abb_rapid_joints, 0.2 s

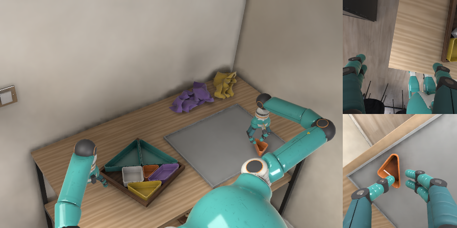R joints 103 136 -87 113 105 -81 -53, 291 -571 82, -5 -6 -100, 60 80 -8, 20, tips 0 -19 145, 12 18 146, -12 18 146. L joints 126 86 -70 106 -68 104 -38, 468 275 210, 0 0 -100, 0 -100 0, 126, tips 0 75 145, 12 -74 147, -12 -74 147. Torso joints 356. Base. Camera -380 828 1469, 50 -57 -65, -71 -70 7
T_ROB_R: MoveAbsJ [103.4,136.1,-86.8,113.4,104.7,-81.3,-53.2], vmax, fine, tool0;
T_ROB_R: g_MoveTo 19.8;
T_ROB_R: Set_thumb [0.0,-18.9,144.9];
T_ROB_R: Set_index [11.5,17.9,146.3];
T_ROB_R: Set_middle [-11.5,18.1,146.2];
T_ROB_L: MoveAbsJ [126.2,86.2,-69.6,106.4,-68.0,104.3,-37.6], vmax, fine, tool0;
T_ROB_L: g_MoveTo 126.1;
T_ROB_L: Set_thumb [0.0,75.1,145.4];
T_ROB_L: Set_index [11.5,-74.1,146.5];
T_ROB_L: Set_middle [-11.5,-74.1,146.5];
Set_torso [356.4];
Set_base [0.0,0.0,0.0];

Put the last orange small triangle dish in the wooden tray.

T_ROB_R: MoveAbsJ [103.3,136.3,-87.7,113.8,104.3,-79.9,-53.2], vmax, fine, tool0;
T_ROB_R: g_MoveTo 19.9;
T_ROB_R: Set_thumb [0.0,-18.4,145.0];
T_ROB_R: Set_index [11.5,18.6,146.3];
T_ROB_R: Set_middle [-11.5,17.4,146.1];
Set_base [-0.1,0.0,0.0];
